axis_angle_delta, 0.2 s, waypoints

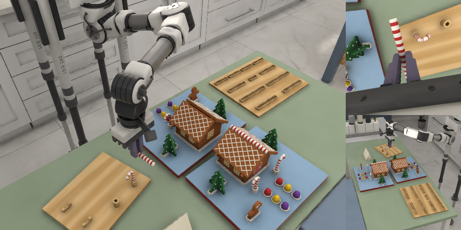R 750 -210 127, 0 0 -100, 17 -98 0, 10. Base. Camera 1234 -487 781, -56 47 -68, 65 76 0

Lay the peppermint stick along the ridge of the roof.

position: -0.2 6.9 1.0; rotation: -0.03 0.14 -0.99 2.3; gripper: 0.0
base: 0.0 0.0 0.0
